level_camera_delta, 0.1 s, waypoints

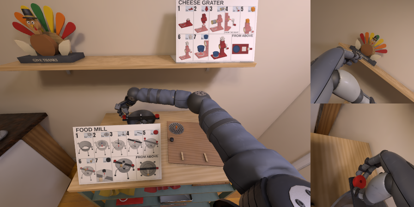R -203 468 506, 0 100 0, -84 0 55, 22, tips 15 27 124, 24 63 125, 6 64 125, -9 40 59, -21 40 54. L -428 95 83, 51 10 85, 79 33 -51, 96, tips 15 12 123, 21 -106 124, 4 -106 125, -13 -107 122, -28 -104 102. Base. Camera 646, 0 58 81, 100 0 0

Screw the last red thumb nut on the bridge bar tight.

R500500500499565500485t502513497i499494498m500493497r499501499l500501497 L500500500 B500500500
